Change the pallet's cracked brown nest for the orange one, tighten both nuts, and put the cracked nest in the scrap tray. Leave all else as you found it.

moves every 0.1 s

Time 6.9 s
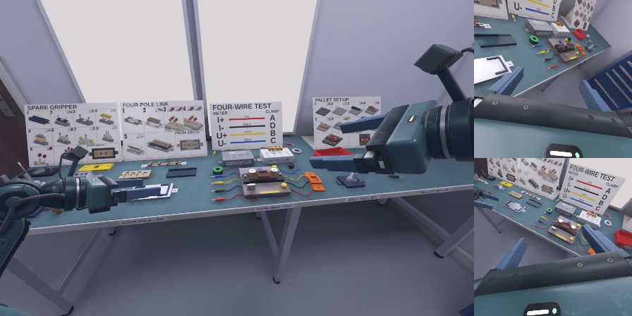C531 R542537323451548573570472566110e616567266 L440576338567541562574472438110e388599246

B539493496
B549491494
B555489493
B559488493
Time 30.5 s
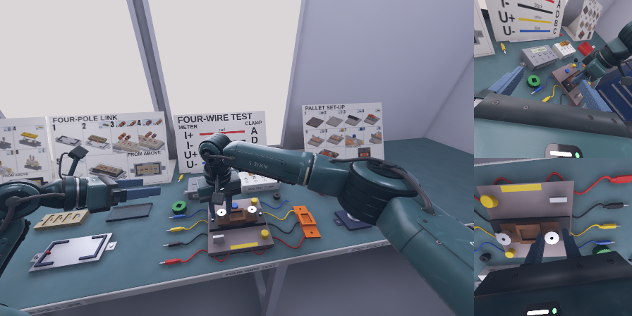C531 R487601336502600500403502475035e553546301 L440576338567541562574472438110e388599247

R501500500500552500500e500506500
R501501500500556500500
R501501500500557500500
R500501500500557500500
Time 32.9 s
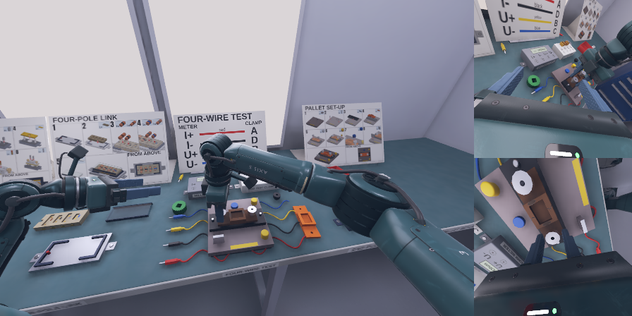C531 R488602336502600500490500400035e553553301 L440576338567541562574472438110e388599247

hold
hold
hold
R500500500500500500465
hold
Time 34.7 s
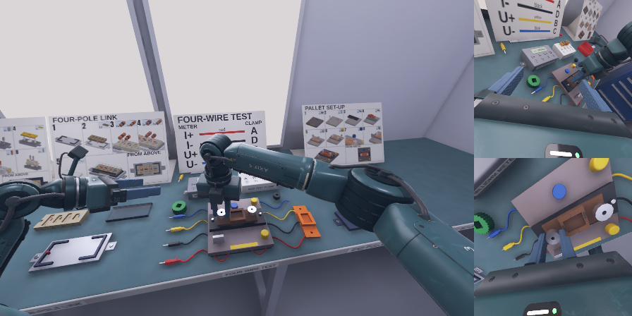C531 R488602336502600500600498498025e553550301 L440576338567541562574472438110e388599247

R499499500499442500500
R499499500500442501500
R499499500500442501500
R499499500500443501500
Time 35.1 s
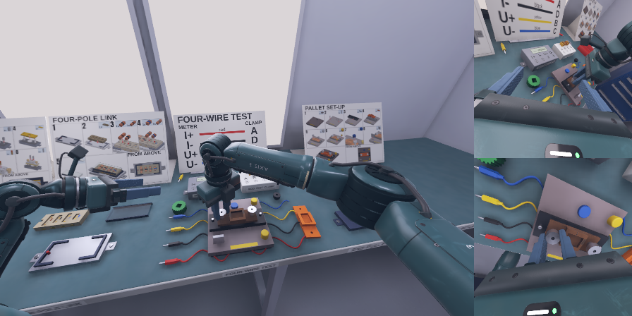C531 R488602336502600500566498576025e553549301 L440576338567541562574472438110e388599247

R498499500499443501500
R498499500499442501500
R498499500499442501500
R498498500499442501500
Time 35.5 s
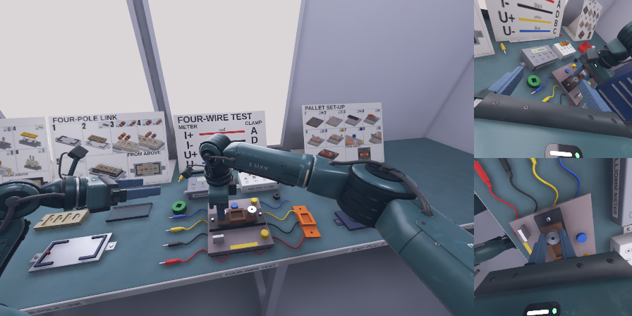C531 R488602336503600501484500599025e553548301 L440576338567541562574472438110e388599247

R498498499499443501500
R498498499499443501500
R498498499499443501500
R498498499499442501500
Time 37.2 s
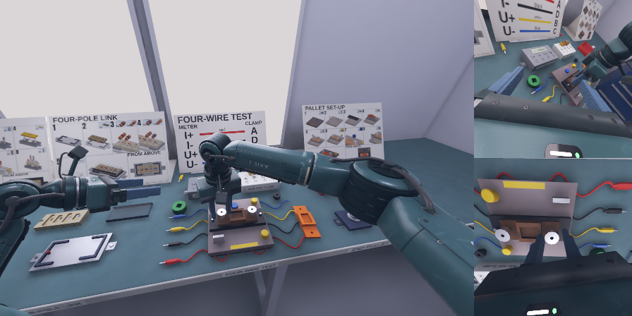C531 R488601336502600500408502460035e554546301 L440576338567541562574472438110e388599247

R501500500500513500500
R500500500500536500500
R500500500500552500500e499506500
R500501500500557500500
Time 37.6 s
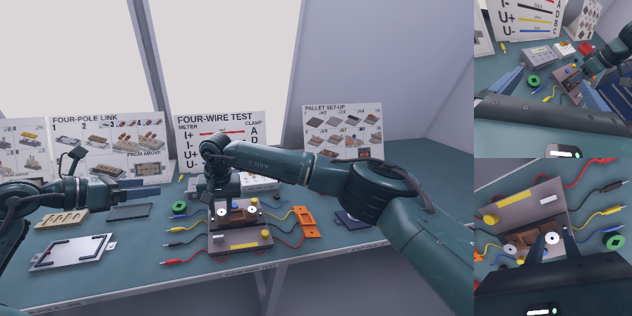C531 R488601336502600500400502505035e554547301 L440576338567541562574472438110e388599247

R501501500500558500500
R500500500500558500500
R500500500500557499500
R500501500500557499500
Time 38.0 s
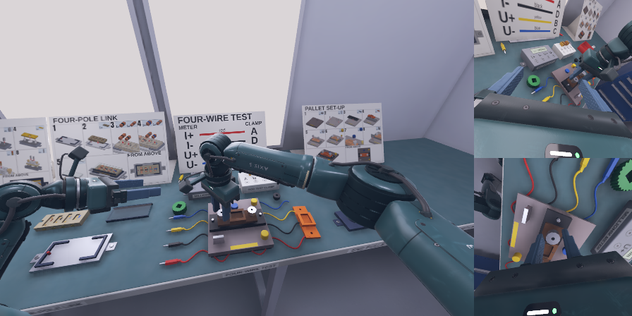C531 R488602336502600500440501580035e553548301 L440576338567541562574472438110e388599247

R500501500500558500500
R500500500501557500500
R500500500501558500500
R500500500500558500500
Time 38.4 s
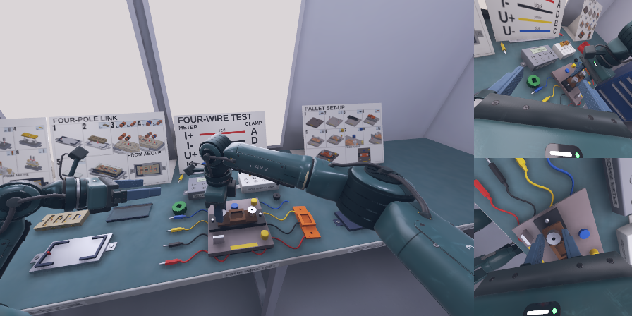C531 R488602336502600500523499597035e554549301 L440576338567541562574472438110e388599247

R500500500500557500500
R500500500500557499500
R500500500500557499500
R500500500500557500500
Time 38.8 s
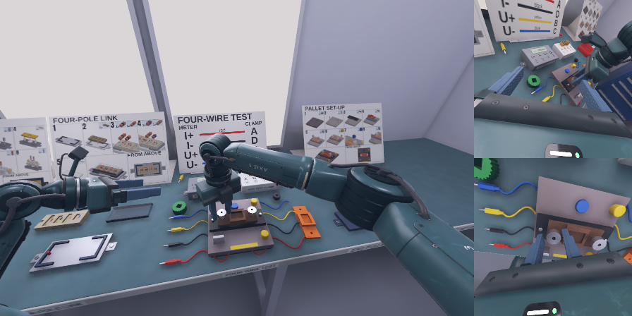C531 R488602336502600500589498545035e553549301 L440576338567541562574472438110e388599247

R500500500500557500500
R500500500500558499500
R500501500500557499500e500506499
R500501500501556500500
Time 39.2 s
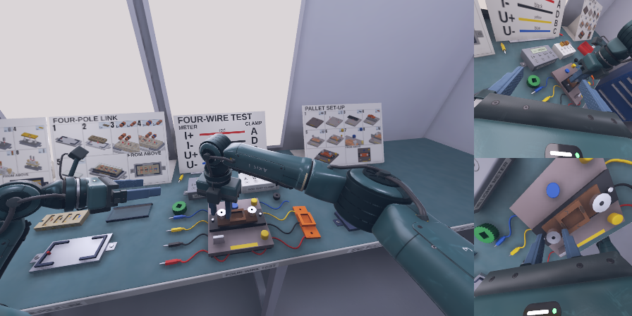C531 R488602336502600500592498461035e553551301 L440576338567541562574472438110e388599247

R501500500501558500500
R500500500500557499500
R500501500500557499500
R500500500500557500500
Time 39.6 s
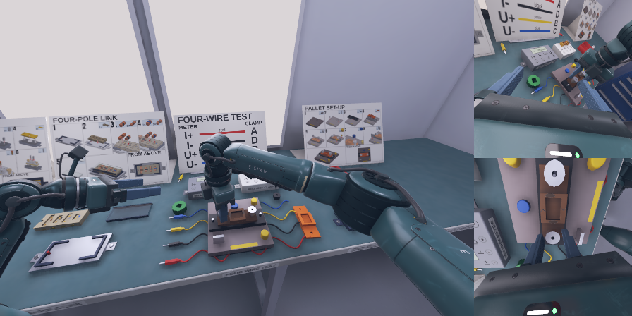C531 R488602336502600500529499404035e553552301 L440576338567541562574472438110e388599247

R501500500500544500500
R500500500500521500500
R499500500500506500500
hold
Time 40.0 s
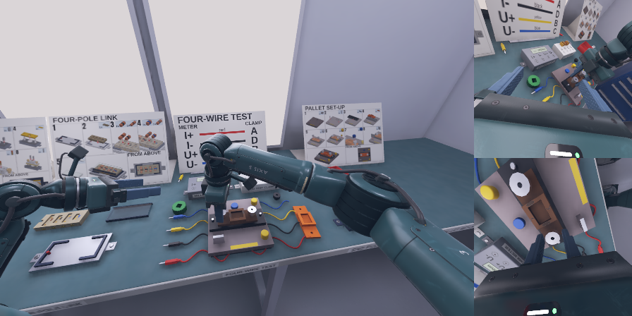C531 R488602336502600500488500401035e553552301 L440576338567541562574472438110e388599247

hold
R500500500500499500465
hold
hold
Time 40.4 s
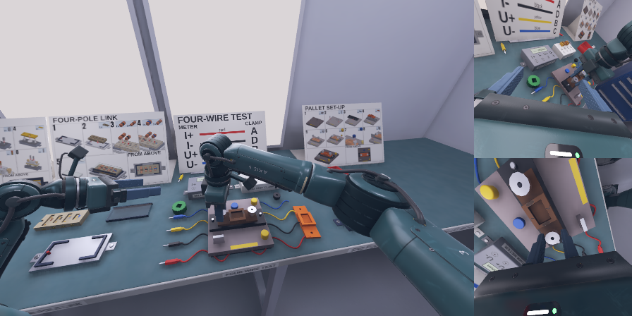C531 R488602336502600500489500401027e553552301 L440576338567541562574472438110e388599247

hold
hold
hold
R500500500500487500500
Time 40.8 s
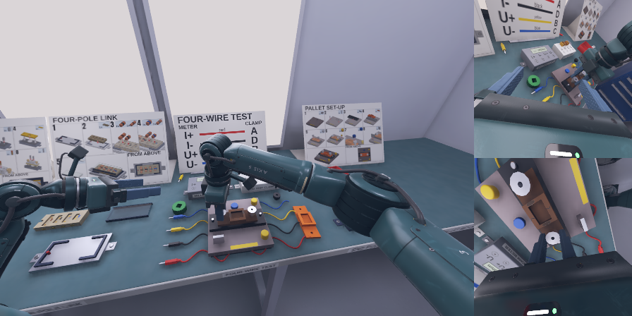C531 R488602336502600500491500400025e553552301 L440576338567541562574472438110e388599247

R500500500500464500500
R500500500499448500500
R500499500499444500500
R500499500499443501500
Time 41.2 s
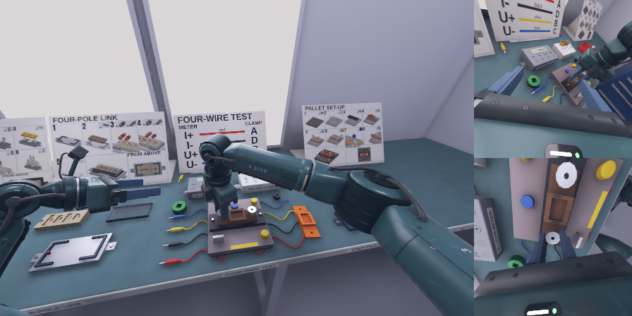C531 R488602336502600500563499422025e553551301 L440576338567541562574472438110e388599247

R500499500499442501500
R500499500500442500500
R499499500500443500500
R499499501500443500500
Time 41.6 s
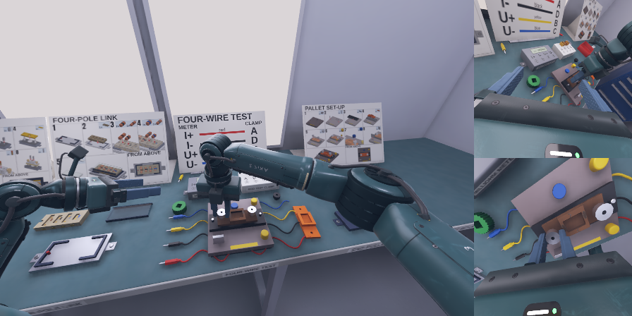C531 R488602336502600500600498498025e553550301 L440576338567541562574472438110e388599247

R499499501500442501500
R499499501499442501500
R499499500500442501500
R498498500500442501500
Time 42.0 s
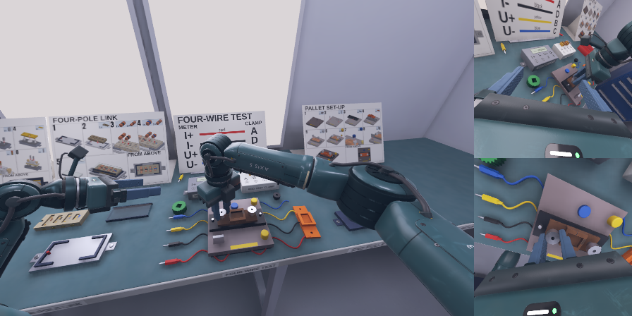C531 R488602336502600500565499576025e554548301 L440576338567541562574472438110e388599247

R498498500500443501500
R498498500500443501500
R498498500499442501500
R498498500499443501500
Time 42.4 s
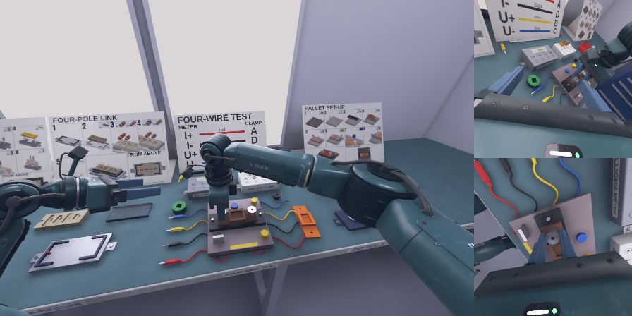C531 R488602336503600500484500599025e554547301 L440576338567541562574472438110e388599247

R498498499499443501500
R498498499499442501500
R498498499499442501500
R498498499499442501500
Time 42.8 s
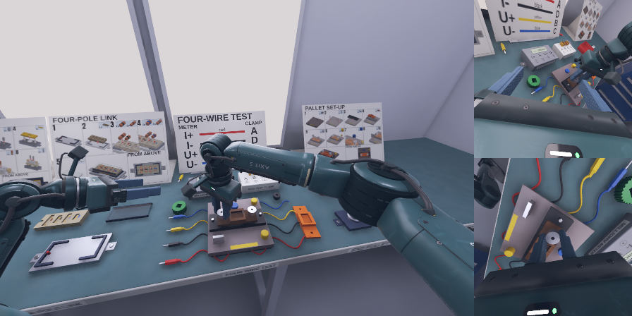C531 R488602336502600501414501552025e554547301 L440576338567541562574472438110e388599247

R498497499499443500500
R499498499499442500500
R499500499499442500500
R499500499499455500500
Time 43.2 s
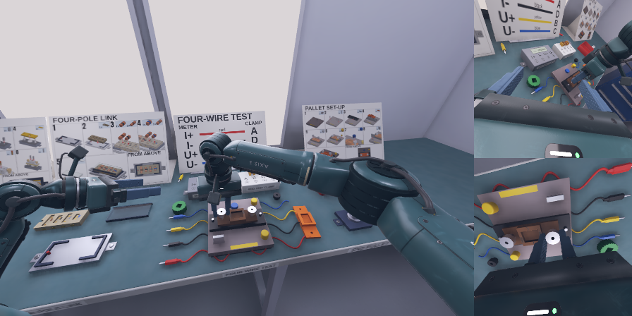C531 R488601336502600500405502469025e553546301 L440576338567541562574472438110e388599247

R499500499500479500500
R499500499500495501500
hold
hold
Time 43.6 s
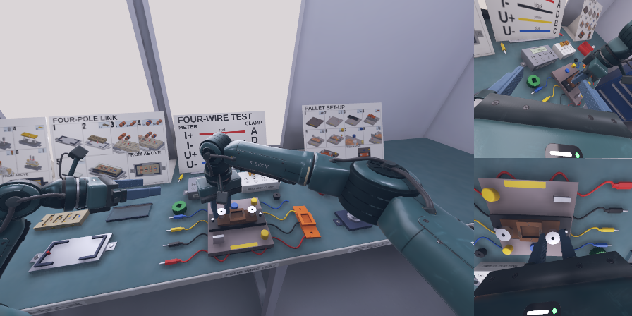C531 R488601336502600500409502460025e554546301 L440576338567541562574472438110e388599247

R499496499
R500493499
R501489497
R504487494
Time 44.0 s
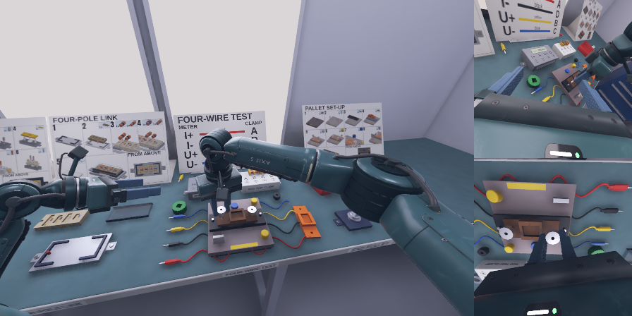C531 R488598335501600500409501460025e554545301 L440576338567541562574472438110e388599247

R511490487
R517495480e524502500
R520501477
R519508478
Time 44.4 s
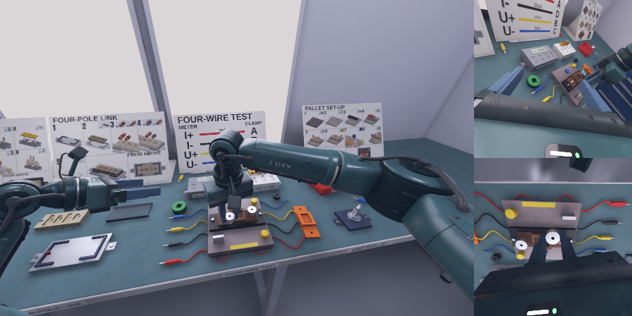C531 R495597327501600500408501460025e564545301 L440576338567541562574472438110e388599247

R513517486
R506523493
R502522498
R501517500500500499500
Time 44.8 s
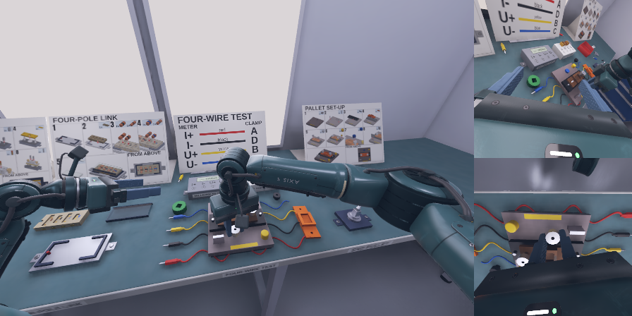C531 R498606324502600500408501460025e569549300 L440576338567541562574472438110e388599247

R500511500
R499506500
R500503500
hold
hold
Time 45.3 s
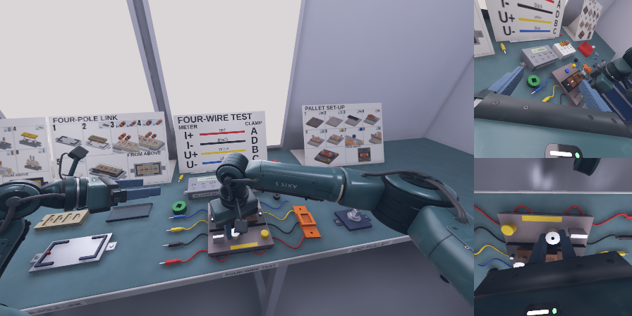C531 R498608324502600500408502460025e568551300 L440576338567541562574472438110e388599247

R500501500500500500510
R500501500500500500509
hold
hold
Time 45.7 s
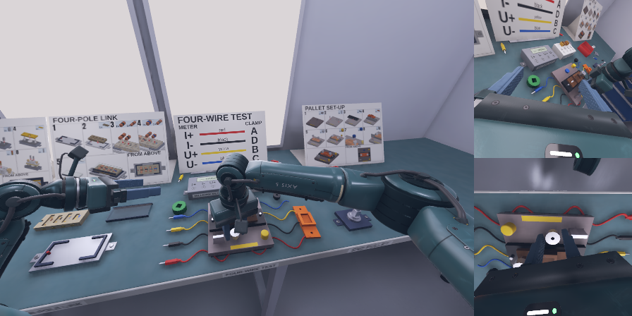C531 R498608324502600500408502460034e568551300 L440576338567541562574472438110e388599247

R500496500
R500490500
R501482500500502500500
R501476500500505500500
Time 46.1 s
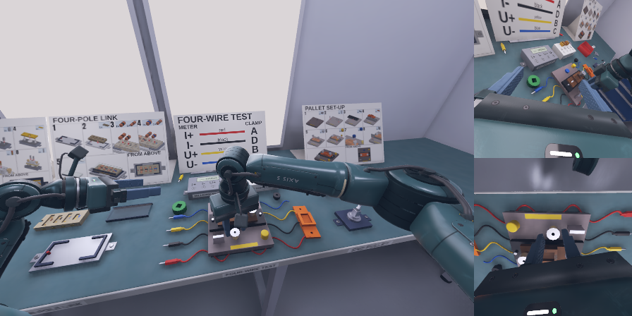C531 R498603324502600500407502462034e568549300 L440576338567541562574472438110e388599247

R501477501500515500500
R502485503500530500500
R503492505500542500500
R505496506500550500500
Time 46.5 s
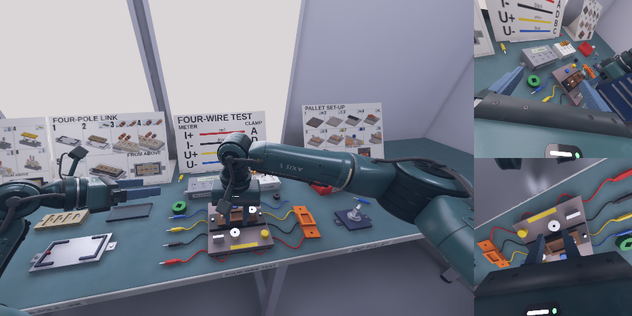C531 R499597325502600500401502511034e569545300 L440576338567541562574472438110e388599247

R505498506500554500500
R505498506500556500500
R504498505500555500500
R504498505501555500500
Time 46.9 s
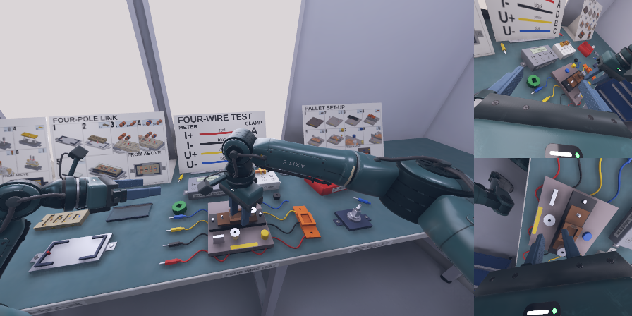C531 R501596328502600500442501582034e570545300 L440576338567541562574472438110e388599247

R505499506501556499500
R505499506500556500500
R504499506500556500500
R504498506500555500500
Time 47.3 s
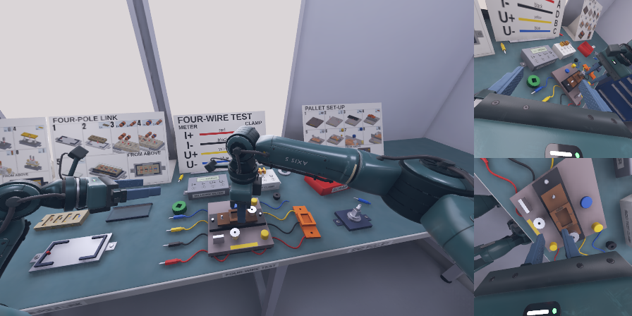C531 R503595330502600500523500597034e571544300 L440576338567541562574472438110e388599247

R504498506500555500500
R505498506501555500500e502502501
R505499505501555500500e501503500
R504499505500556500500
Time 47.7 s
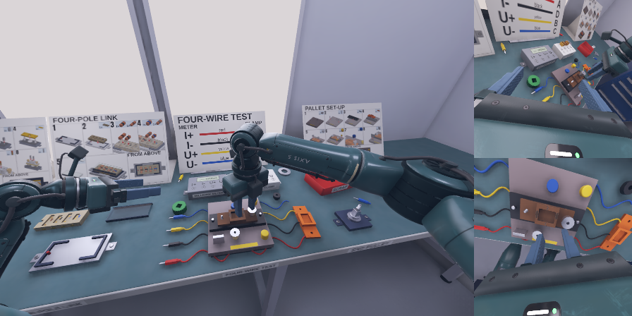C531 R505594333501600500588499548034e572545300 L440576338567541562574472438110e388599247

R505498506500555500500
R505498506500555499500
R505498506500555499500
R504499506500556500500
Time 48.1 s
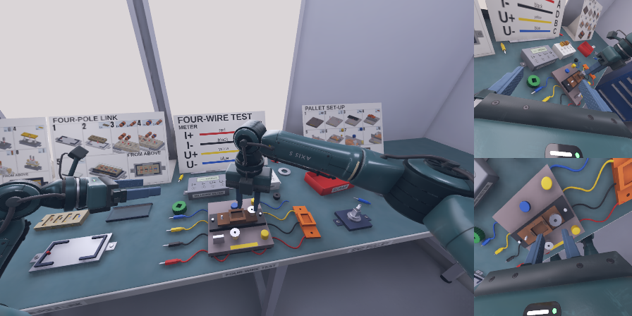C531 R507594336502600500594498466034e572544300 L440576338567541562574472438110e388599247

R504499506501556500500
R505499506500555500500
R505498506500556500500
R505498505500555500500
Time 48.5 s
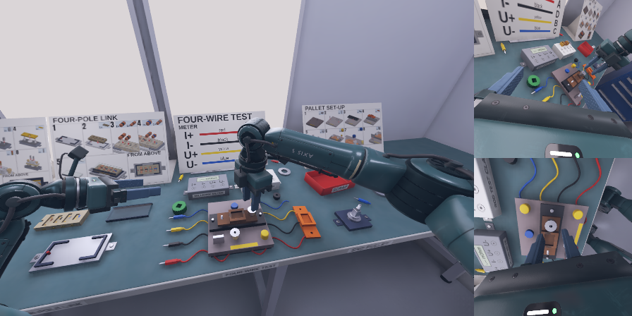C531 R509593338502600500537499407034e573544299 L440576338567541562574472438110e388599247

R504498505500549499500
R503499504500538499500
R501500502500523500500
R501500501500510500500
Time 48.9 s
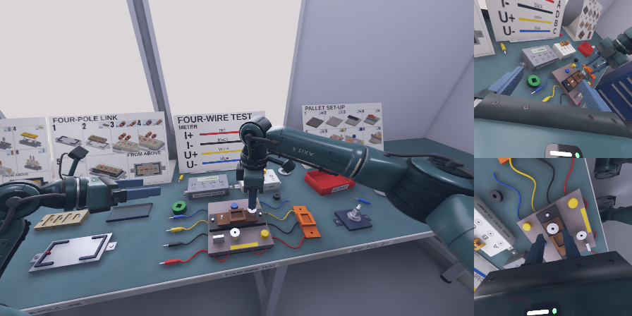C531 R510593340502600500490500401034e573544299 L440576338567541562574472438110e388599247

hold
hold
R500503500500499500508
R500508500
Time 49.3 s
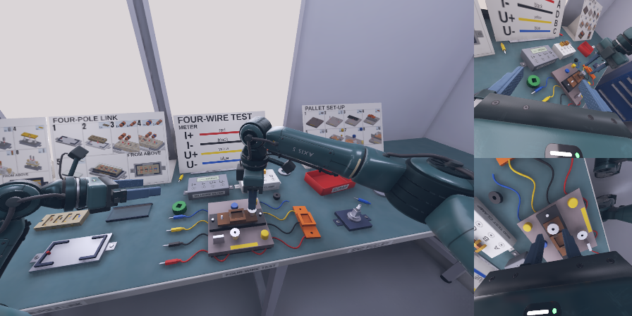C531 R510594340502600500489500401041e573544300 L440576338567541562574472438110e388599247

R500513499500500500500
R500516499
R500516500
R500515500
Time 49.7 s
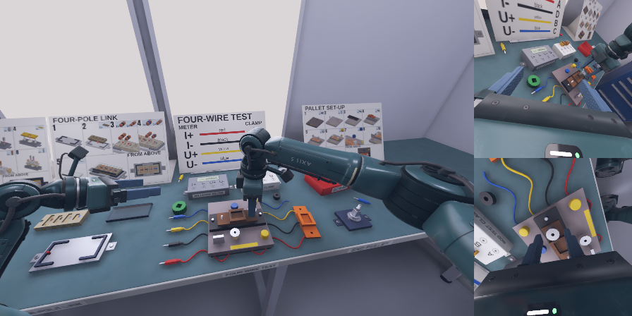C531 R510600339502600500489500401042e573547299 L440576338567541562574472438110e388599247

R500511500
R500507500
hold
R500501500
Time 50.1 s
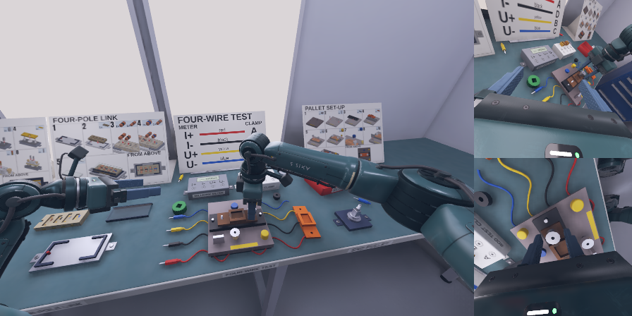C531 R510603339502600500489500401042e573549299 L440576338567541562574472438110e388599247

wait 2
R500500500500500500460
R500500500500500500460
R500500500500500500460
R500500500500500500467
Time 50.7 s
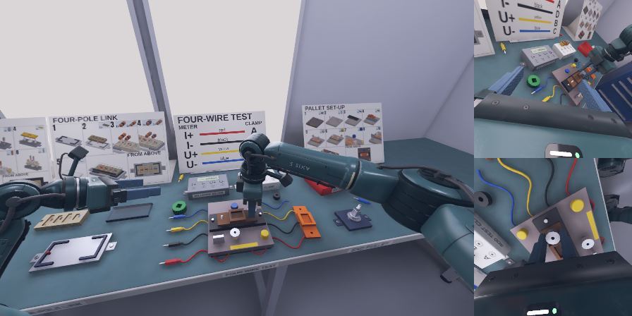C531 R511603339502600500489500401026e573549299 L440576338567541562574472438110e388599247

hold
hold
R500500500500487500500
R500500500500464500500
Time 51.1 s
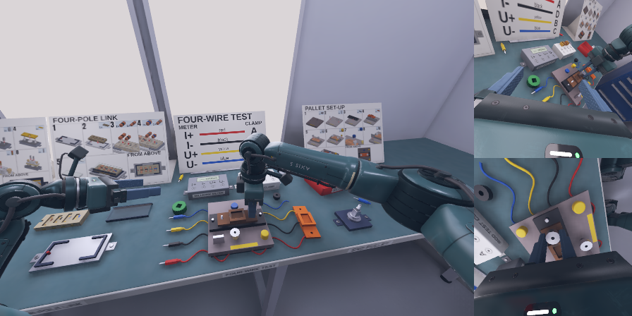C531 R511603339502600500504500400025e573549299 L440576338567541562574472438110e388599247

R500500500500448500500
R500500500500443500500
R500500500499442500500
R500500500499443500500
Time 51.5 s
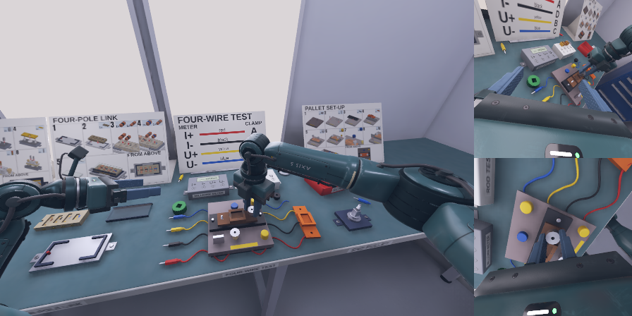C531 R511603339502600500578498438025e573548299 L440576338567541562574472438110e388599247

R500499500499443500500
R500499500499442500500
R500499500499442500500
R499499501499443500500
